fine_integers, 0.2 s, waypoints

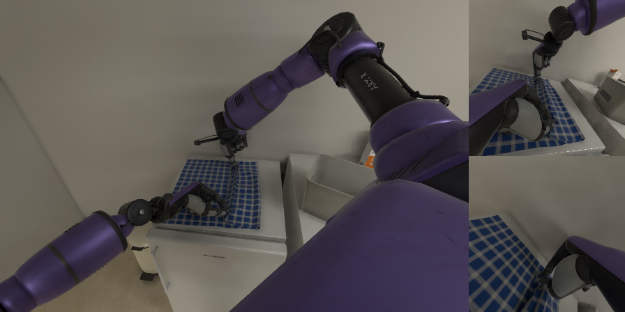R 845 -627 50, -12 -19 -97, 80 -60 2, 0, tips 27 68 217, 29 93 218, 11 79 110, -17 75 98, -38 73 89. L 602 -384 49, -54 -63 -55, -76 65 0, 0, tips 27 -76 214, 28 -101 219, 12 -79 109, -18 -75 98, -39 -73 89. Head -38 34. Camera 113 -55 726, 65 -51 -57, -61 -79 1
84481,-62719,5049,26943,13436,-2945,0,2703,6801,21670,2899,9262,21765,1144,7862,11002,-1746,7522,9821,-3850,7276,8928,60196,-38442,4859,9242,-19931,4924,0,2747,-7632,21402,2814,-10120,21912,1167,-7863,10916,-1769,-7523,9781,-3897,-7340,8902,-6615,5930

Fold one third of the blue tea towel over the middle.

83782,-63796,6317,26954,13441,-2975,0,2933,9636,20586,3353,6879,20702,1133,7891,11023,-1767,7573,9783,-3766,7248,9005,59314,-39589,6220,9226,-20361,4641,0,2967,-9518,20629,3315,-7145,20714,1158,-7863,10903,-1838,-7523,9799,-3768,-7346,8884,-6611,5900
